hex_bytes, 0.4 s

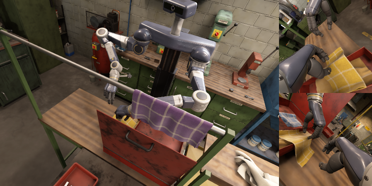R -80 736 716, -4 95 -31, -11 -31 -94, 36, tips 15 21 124, 24 72 126, 6 72 125, -10 41 66, -21 39 60. L 6 766 606, -2 100 2, 89 3 -45, 25, tips 15 -27 124, 23 -67 126, 6 -67 126, -10 -40 66, -22 -39 59. Base. Camera 873, 10 66 74, 99 -15 0

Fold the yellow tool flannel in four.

800800800800800800A008008008008008008008008008008008008008008008007EE80993B800800800C1A8017F27FD80080080080080D800800800800800800800800800800
